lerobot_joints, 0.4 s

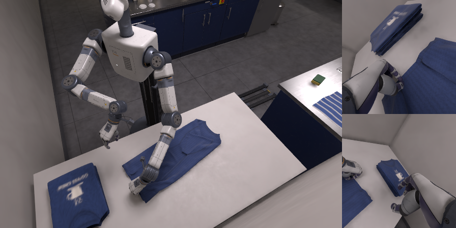R joints 75 -8 -89 84 33 -97 95, 526 162 257, 8 -1 -100, 99 -12 9, 29, tips 15 16 124, 15 77 126, 7 43 74, -10 41 66, -21 39 60. L joints 32 29 -16 53 60 -60 -54, 621 354 19, -4 4 -100, -77 64 6, 0, tips 16 -39 123, 17 -54 124, 7 -45 62, -10 -43 56, -22 -42 51. Torso joints 821. Base. Camera 790 669 1183, -52 -27 -81, -47 88 0
{"right_j1.pos": 75.3, "right_j2.pos": -7.8, "right_j3.pos": -88.6, "right_j4.pos": 84.1, "right_j5.pos": 33.4, "right_j6.pos": -97.0, "right_j7.pos": 95.0, "right_grip.pos": 30, "right_thumb_x.pos": 14.6, "right_thumb_y.pos": 16.5, "right_thumb_z.pos": 124.2, "right_index_x.pos": 15.1, "right_index_y.pos": 77.3, "right_index_z.pos": 125.6, "right_middle_x.pos": 6.6, "right_middle_y.pos": 43.2, "right_middle_z.pos": 74.4, "right_ring_x.pos": -9.9, "right_ring_y.pos": 40.5, "right_ring_z.pos": 65.5, "right_little_x.pos": -21.4, "right_little_y.pos": 38.7, "right_little_z.pos": 60.0, "left_j1.pos": 32.2, "left_j2.pos": 28.9, "left_j3.pos": -16.5, "left_j4.pos": 53.1, "left_j5.pos": 60.1, "left_j6.pos": -60.1, "left_j7.pos": -54.1, "left_grip.pos": 0, "left_thumb_x.pos": 15.9, "left_thumb_y.pos": -39.4, "left_thumb_z.pos": 123.0, "left_index_x.pos": 17.3, "left_index_y.pos": -54.5, "left_index_z.pos": 124.2, "left_middle_x.pos": 6.6, "left_middle_y.pos": -45.0, "left_middle_z.pos": 62.4, "left_ring_x.pos": -10.5, "left_ring_y.pos": -42.6, "left_ring_z.pos": 55.6, "left_little_x.pos": -22.1, "left_little_y.pos": -41.5, "left_little_z.pos": 50.5, "t1.pos": 821.3, "forward.pos": 0.0, "left.pos": 0.0, "turn_left.pos": 0.0}

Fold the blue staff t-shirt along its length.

{"right_j1.pos": 75.3, "right_j2.pos": -7.8, "right_j3.pos": -88.6, "right_j4.pos": 84.1, "right_j5.pos": 33.4, "right_j6.pos": -97.0, "right_j7.pos": 95.0, "right_grip.pos": 30, "right_thumb_x.pos": 14.7, "right_thumb_y.pos": 17.0, "right_thumb_z.pos": 124.3, "right_index_x.pos": 15.2, "right_index_y.pos": 77.5, "right_index_z.pos": 125.6, "right_middle_x.pos": 6.6, "right_middle_y.pos": 43.6, "right_middle_z.pos": 73.7, "right_ring_x.pos": -9.9, "right_ring_y.pos": 40.5, "right_ring_z.pos": 65.7, "right_little_x.pos": -21.2, "right_little_y.pos": 38.7, "right_little_z.pos": 60.0, "left_j1.pos": 32.3, "left_j2.pos": 29.7, "left_j3.pos": -16.5, "left_j4.pos": 55.8, "left_j5.pos": 59.6, "left_j6.pos": -61.8, "left_j7.pos": -51.8, "left_grip.pos": 0, "left_thumb_x.pos": 15.9, "left_thumb_y.pos": -50.3, "left_thumb_z.pos": 119.0, "left_index_x.pos": 18.6, "left_index_y.pos": -44.5, "left_index_z.pos": 120.1, "left_middle_x.pos": 6.6, "left_middle_y.pos": -45.0, "left_middle_z.pos": 62.3, "left_ring_x.pos": -10.7, "left_ring_y.pos": -42.5, "left_ring_z.pos": 55.7, "left_little_x.pos": -21.6, "left_little_y.pos": -41.5, "left_little_z.pos": 50.4, "t1.pos": 821.3, "forward.pos": 0.0, "left.pos": 0.0, "turn_left.pos": 0.0}
